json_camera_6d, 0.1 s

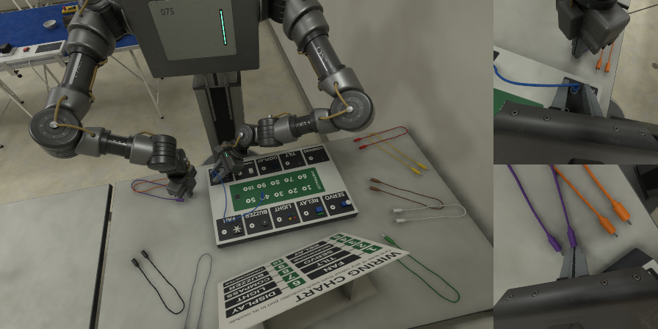R -211 107 937, 6 57 82, 39 -77 50, 2. L -113 39 919, -59 64 49, -35 -76 55, 27. Base. Camera 831, -6 -57 -82
{"right": {"position": [-0.211, 0.107, 0.937], "rotation": [-0.919, -0.287, 0.269, 0.388, -0.774, 0.501], "gripper": 0.002}, "left": {"position": [-0.113, 0.039, 0.919], "rotation": [-0.725, -0.154, -0.671, -0.350, -0.757, 0.552], "gripper": 0.027}, "base": [0.000, 0.000, 0.000]}

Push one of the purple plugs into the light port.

{"right": {"position": [-0.211, 0.107, 0.937], "rotation": [-0.919, -0.287, 0.269, 0.388, -0.774, 0.501], "gripper": 0.000}, "left": {"position": [-0.112, 0.036, 0.916], "rotation": [-0.725, -0.154, -0.671, -0.350, -0.757, 0.552], "gripper": 0.027}, "base": [0.000, 0.000, 0.000]}
